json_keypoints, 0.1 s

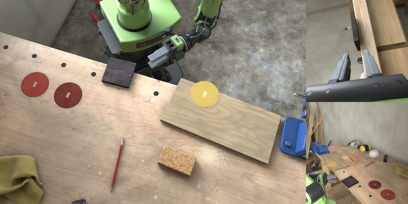R 278 -41 9, 12 -99 0, 0 0 -100, 33. Camera 746 -273 923, -33 17 -93, 45 90 0
{"arm": {"points": [263.6, 78.0, 9.1, 278.2, -41.1, 36.0, 278.4, -41.2, -17.2]}}

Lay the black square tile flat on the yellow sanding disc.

{"arm": {"points": [255.8, 59.0, 6.7, 264.7, -60.5, 35.4, 264.9, -60.8, -20.8]}}
